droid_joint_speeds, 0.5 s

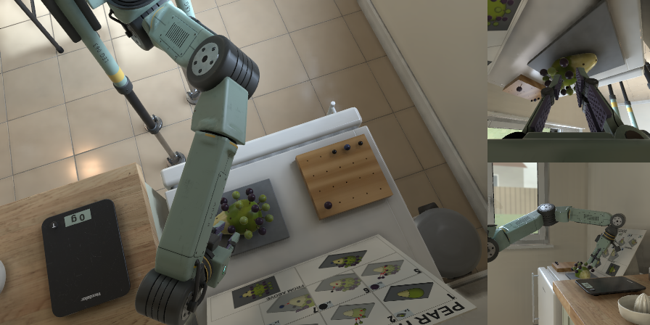R joints -8 118 112 69 62 113 4, 736 -145 953, -23 46 -86, -84 -53 -7, 25. Torso joints 619. Base. Camera 861 -132 1699, -30 14 -94, 59 81 -6

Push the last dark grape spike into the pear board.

[-0.16, 0.02, -0.05, -0.10, 0.05, 0.03, 0.36, 0.79, 0.000, 0.000, 0.000, 0.000]
